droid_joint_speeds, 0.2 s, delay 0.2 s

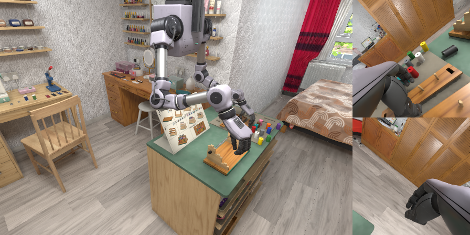R joints 11 25 104 18 -78 14, 529 -409 1057, 0 0 -100, 99 -14 0, 3, tips 15 37 125, 21 56 125, 5 55 125, -12 57 122, -30 57 109. L joints -5 6 81 16 -41 -17, 430 293 795, 0 0 -100, -98 18 0, 53, tips 15 -13 124, 24 -81 126, 5 -81 125, -14 -81 122, -35 -81 109. Torso joints 783. Base. Camera 624 -1015 1510, -47 73 -49, 84 54 2

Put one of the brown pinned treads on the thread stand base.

[0.00, 0.00, 0.00, 0.00, 0.00, 0.00, 0.96, 0.000, 0.000, 0.000, 0.000, 0.000, 0.000, 0.000, 0.000, 0.000, 0.000, 0.000, 0.000, 0.000, 0.000, 0.000, 0.06, -0.01, -0.19, 0.05, 0.13, -0.07, 0.45, 0.000, 0.000, 0.000, 0.000, 0.000, 0.000, 0.000, 0.000, 0.000, 0.000, 0.000, 0.000, 0.000, 0.000, 0.000, 0.000, 0.000, 0.000, 0.00]
